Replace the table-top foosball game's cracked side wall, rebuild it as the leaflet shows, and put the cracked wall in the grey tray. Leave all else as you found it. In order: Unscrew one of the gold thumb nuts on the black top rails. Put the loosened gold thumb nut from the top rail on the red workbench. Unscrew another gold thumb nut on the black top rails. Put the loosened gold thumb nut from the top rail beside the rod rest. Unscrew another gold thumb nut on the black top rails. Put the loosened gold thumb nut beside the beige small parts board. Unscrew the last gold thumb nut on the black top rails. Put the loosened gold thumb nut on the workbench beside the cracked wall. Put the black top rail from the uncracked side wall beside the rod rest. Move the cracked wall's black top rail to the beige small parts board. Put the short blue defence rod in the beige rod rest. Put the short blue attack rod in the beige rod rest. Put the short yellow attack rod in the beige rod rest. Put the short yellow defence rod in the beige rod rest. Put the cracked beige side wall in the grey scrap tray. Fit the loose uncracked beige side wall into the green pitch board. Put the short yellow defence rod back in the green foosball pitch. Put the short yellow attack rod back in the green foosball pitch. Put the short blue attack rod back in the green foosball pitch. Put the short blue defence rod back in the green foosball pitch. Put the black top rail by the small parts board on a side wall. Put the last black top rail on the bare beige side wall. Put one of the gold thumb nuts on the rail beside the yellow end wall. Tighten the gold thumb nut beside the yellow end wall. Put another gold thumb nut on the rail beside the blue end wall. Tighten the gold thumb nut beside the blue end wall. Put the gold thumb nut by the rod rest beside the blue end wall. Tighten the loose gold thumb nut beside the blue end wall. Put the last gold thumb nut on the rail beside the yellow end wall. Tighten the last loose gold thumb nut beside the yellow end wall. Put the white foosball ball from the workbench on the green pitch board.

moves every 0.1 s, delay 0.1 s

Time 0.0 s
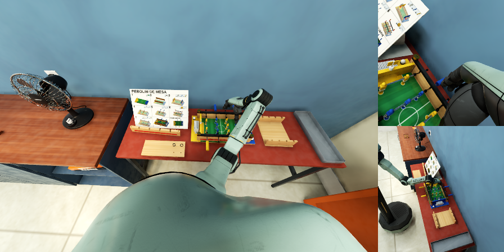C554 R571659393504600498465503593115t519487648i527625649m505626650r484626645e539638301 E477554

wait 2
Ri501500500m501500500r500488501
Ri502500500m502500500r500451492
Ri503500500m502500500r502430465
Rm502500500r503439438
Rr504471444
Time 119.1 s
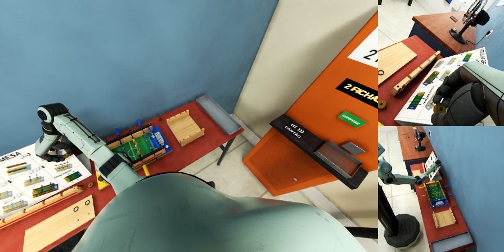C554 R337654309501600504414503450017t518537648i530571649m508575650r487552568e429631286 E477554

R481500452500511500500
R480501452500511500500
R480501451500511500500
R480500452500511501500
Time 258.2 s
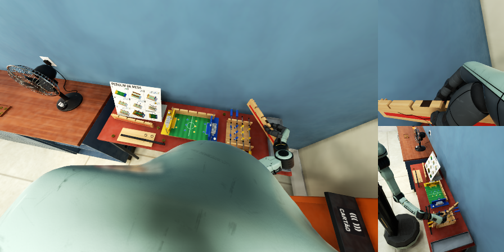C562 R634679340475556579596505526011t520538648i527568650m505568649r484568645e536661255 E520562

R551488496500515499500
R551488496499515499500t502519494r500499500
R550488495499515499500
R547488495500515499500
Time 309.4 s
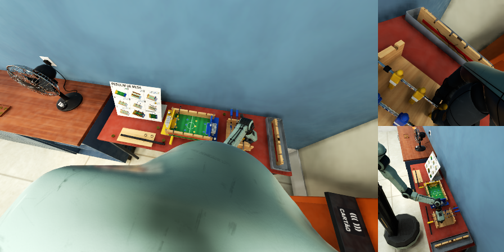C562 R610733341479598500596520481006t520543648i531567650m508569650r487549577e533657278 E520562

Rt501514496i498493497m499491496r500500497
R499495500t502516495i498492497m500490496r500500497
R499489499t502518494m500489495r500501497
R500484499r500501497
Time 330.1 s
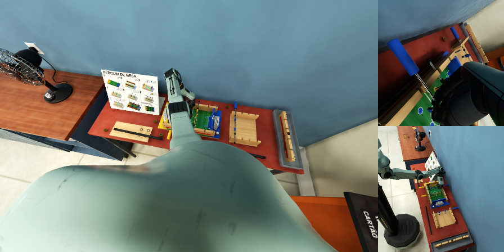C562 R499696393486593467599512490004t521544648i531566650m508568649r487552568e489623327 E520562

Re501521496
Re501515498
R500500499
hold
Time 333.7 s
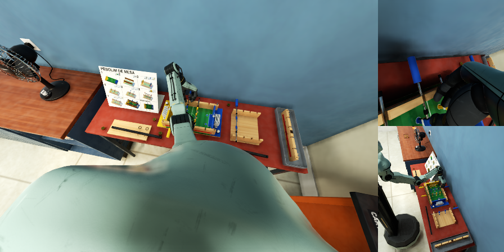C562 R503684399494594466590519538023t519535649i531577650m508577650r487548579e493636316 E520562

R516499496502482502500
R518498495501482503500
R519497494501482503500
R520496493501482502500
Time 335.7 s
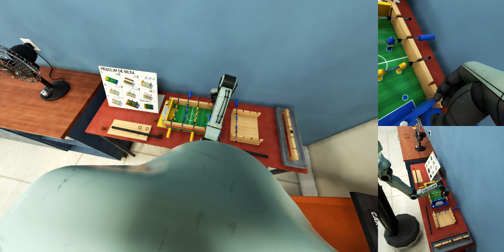C562 R552678387524595479473528592023t519535649i531577650m508577650r487548579e525650296 E520562

R523501492498482501500
R523501492498482501500
R522503491498482500500
R522503491498482500500
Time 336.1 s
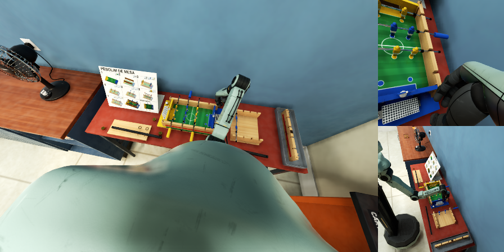C562 R561679384528594484448530580023t519535649i531577650m508577650r487548579e532647297 E520562

R521504491498482500500
R521505492498482500500
R520506492497482500500
R520506492497482500500
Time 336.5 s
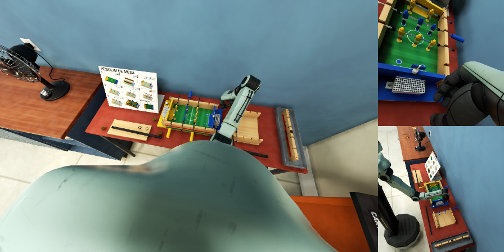C562 R570681380532594490428532562023t519535649i531577650m508577650r487548579e539643300 E520562

R519507492497482499500
R519509491497482499500
R517510492496482499500
R515510492496483499500
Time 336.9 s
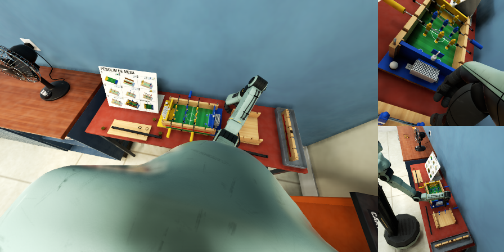C562 R578685377535593495414534538023t519535649i531577650m508577650r487548579e544639302 E520562

R512511494496488499500
R509512496497493500500
R505507498498496500500
hold
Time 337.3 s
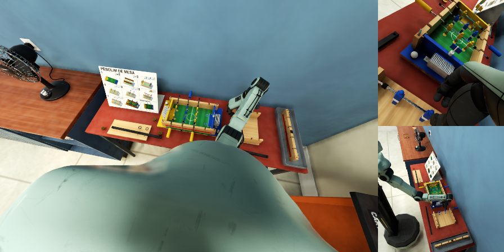C562 R582690374536593496409536521023t519535649i531577650m508577650r487548579e546636304 E520562

hold
hold
R502506500
R505513499
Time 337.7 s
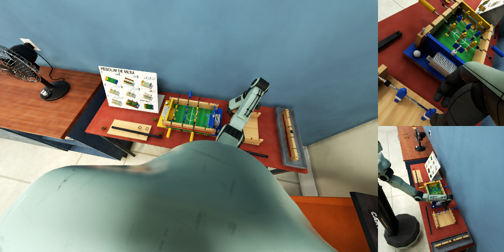C562 R582690374537593496409537520023t519535649i531577650m508577650r487548579e546636304 E520562

R506515499
R506514499
R504512499
R502508499
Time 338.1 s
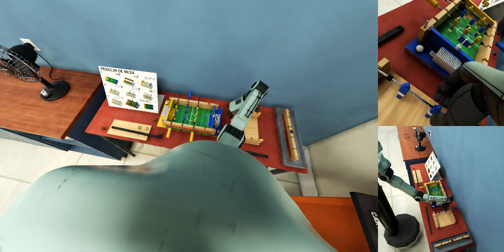C562 R585697373536593495409537520023t519535649i531577650m508577650r487548579e547635304 E520562

R501504500
hold
hold
Rt500501500i500497500m500498500
Rt500505500i500494500m500495500
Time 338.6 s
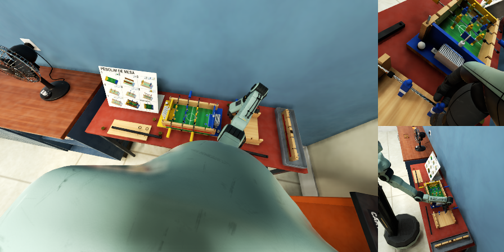C562 R585699374537593496409537520022t519535649i531577650m508577650r487548579e548635304 E520562

Ri500494500
Rt500504500i500493500m500495500
Rt500504500i500493500m500495500
Rt500504500i500495499m500495500
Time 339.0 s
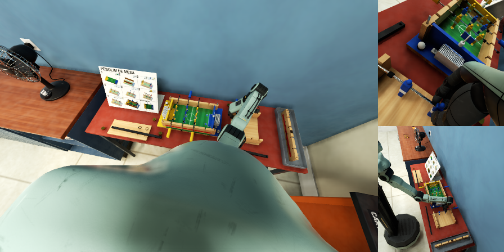C562 R585699373537593496409537520011t519540649i531570651m508570650r487548579e548635304 E520562

Rt500504500i499499499m500494500
Rt500504499i499495499m500498499
Rt501511496i498491497m499496497r500501497
Rt501513495i498490497m499494496r500500496
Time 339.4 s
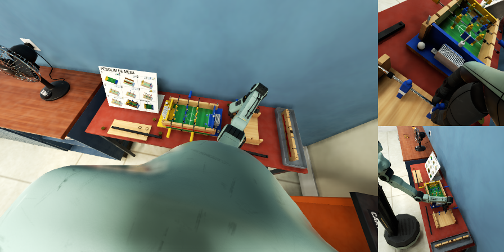C562 R585699374537593496409537520008t519541649i531569651m508569651r487548579e548635304 E520562

hold
Rt502514496i498490497m500493497r500500497
Rr500500497
Rr500500497
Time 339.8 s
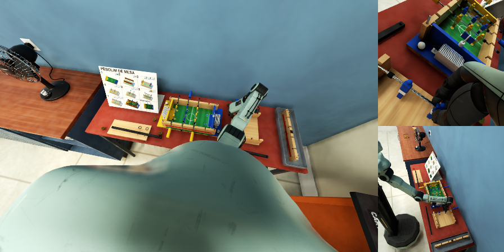C562 R585699373537593496409537520007t519542648i531567651m508568650r487549574e548635304 E520562

Rt502515495r500501497
R500499500t502516495i498490496r500501497
R500495500r500501497
R500490500i498489496m499493497r500501497
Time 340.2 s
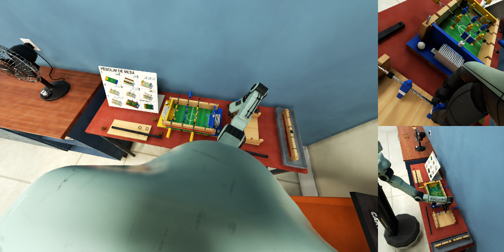C562 R585698373537593496409537520006t519542648i531567651m508568650r487550570e548635304 E520562

R500485500t502518494m499492496
R501482500t502519493i497488496r500501498
R501483500r500502499
R500486500500500500500
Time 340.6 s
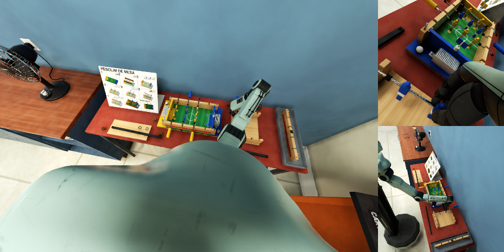C562 R586691374537593496409537520006t519542648i532567651m508568649r487551568e548635305 E520562

R499492500
hold
hold
hold
hold
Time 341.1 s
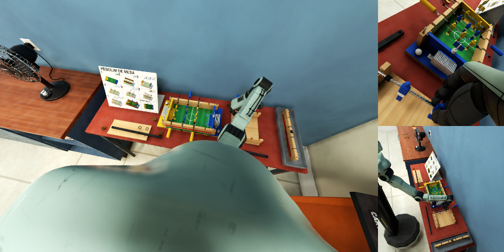C562 R585689374537593496409537520006t519542648i531567651m508568649r487552568e548635305 E520562

R500500500
Re500495499
R500500500e499491499
Re499489499
Re499487498
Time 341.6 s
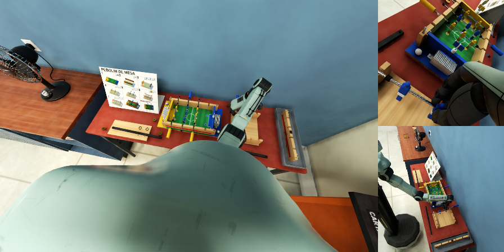C562 R585692374537593496409537520006t519542648i531567651m508568649r487552568e548634304 E520562

Re499484499
R500500500e499482499
Re499482499
Re500482499
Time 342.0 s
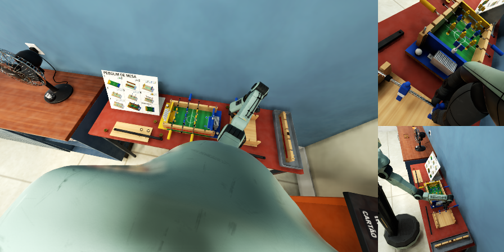C562 R585699374537593496409537520006t519542648i531567651m508568649r487552568e548634304 E520562

Re500481500
Re500480500
Re501480501
Re501481501
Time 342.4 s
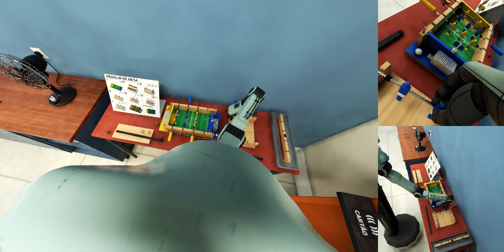C562 R585708374537593496409537520006t519542648i531567651m508568649r487552568e548633305 E520562

R500499500e501484501
Re500488500
R500498500
Re500497499
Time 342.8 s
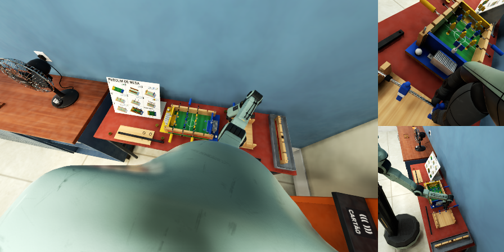C562 R585713374537593496409537520006t519542648i531567651m508568649r487552568e549633305 E520562

hold
hold
hold
R499490500
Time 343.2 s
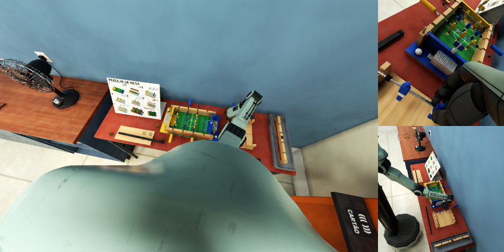C562 R585714374537593496409537520006t519542648i531567651m508568649r487552568e549633305 E520562

R496479500
R486469503
R475465506500500501500
R462474509500501504500
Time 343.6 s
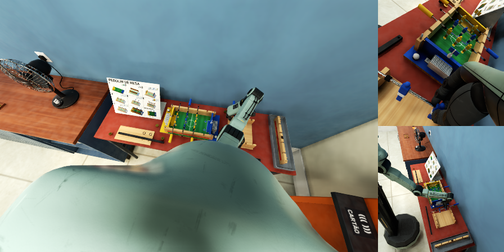C562 R583705374537593496409537521006t519542648i531567651m508568649r487552568e546636304 E520562

R452487510499502506500
R447496512499502506500
R447501513499502506500
R447502513499502506500
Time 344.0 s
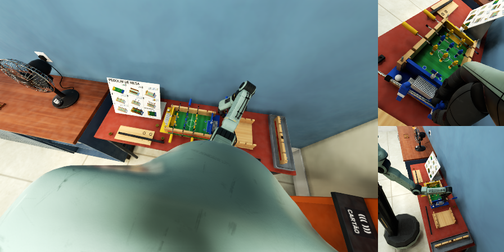C562 R560698379529595496407530523006t519542648i531567651m508568649r487552568e536641304 E520562

R448501512500501506500
R450503512500501506500
R455509510500501505500
R473521506500501503500t503519494i497487495m500493497
